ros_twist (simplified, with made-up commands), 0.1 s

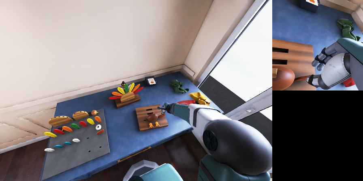R 301 504 144, -22 -2 -98, 66 73 -16, 22, tips 15 28 125, 21 65 126, 4 66 125. Base. Head 70 50. Camera -33 246 855, 22 60 -77, 94 -34 0

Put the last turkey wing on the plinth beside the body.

twist: {linear: {x: -0.007, y: 0.021, z: 0.031}, angular: {x: -0.21, y: 0.71, z: -1.22}}
gripper: {position: 0.023}
thumb: {thumb_x: 0.000, thumb_y: 0.000, thumb_z: 0.000}
index: {index_x: 0.000, index_y: 0.000, index_z: 0.000}
middle: {middle_x: 0.000, middle_y: 0.000, middle_z: 0.000}
cmd_vel: {linear: {x: 0.000, y: 0.000}, angular: {z: 0.00}}
head: {pan: 0.00, tilt: 0.00}
